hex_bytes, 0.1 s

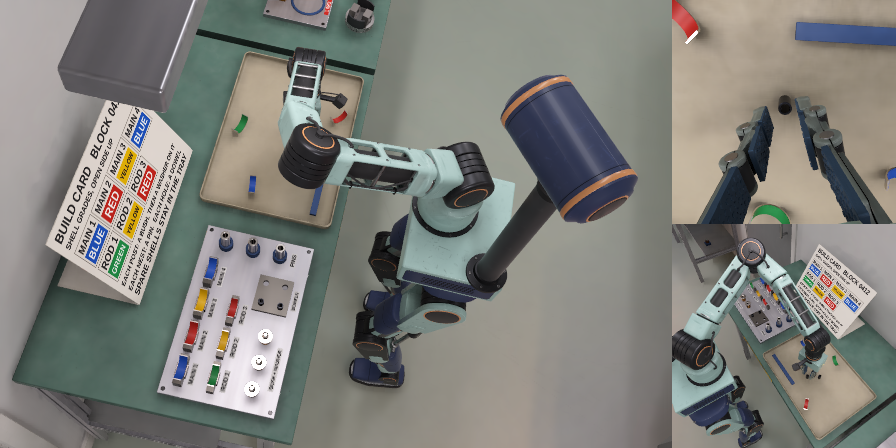R 72 1578 978, 0 100 0, 12 0 -99, 26. Base. Camera 1641, 9 90 42, 100 -10 0

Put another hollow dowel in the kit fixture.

801800827800800800CFD800800800
